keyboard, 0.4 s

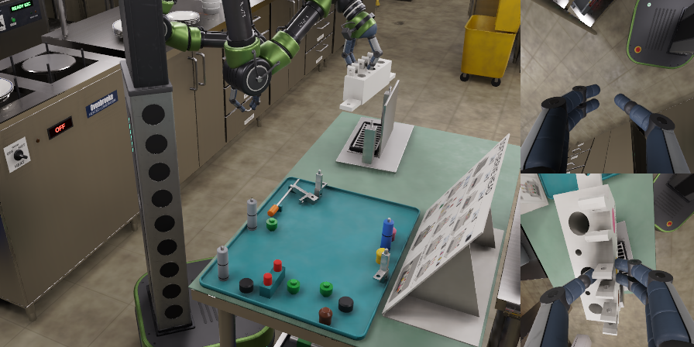R 289 588 1563, 13 98 -12, -82 18 54, 18, tips 0 -18 145, 12 17 146, -12 17 146. L -47 862 1908, 18 98 7, -93 19 -33, 20, tips 0 19 145, 12 -18 147, -12 -18 147. Base. Camera 1772, 0 51 86, 100 0 0

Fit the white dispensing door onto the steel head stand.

R> d39 f44 w58 q8 x15 L> w1
